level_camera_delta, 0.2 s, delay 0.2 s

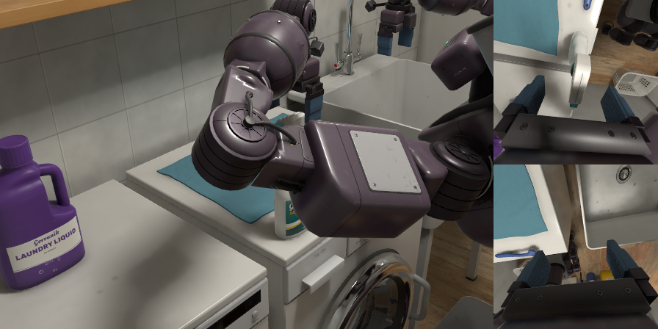R 392 445 1486, 0 100 1, 70 0 71, 94. L 70 411 987, -1 100 0, 71 1 -70, 94. Camera 1544, -2 47 88, 100 4 0

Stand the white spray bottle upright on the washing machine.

R500500500 L501546500500500500481
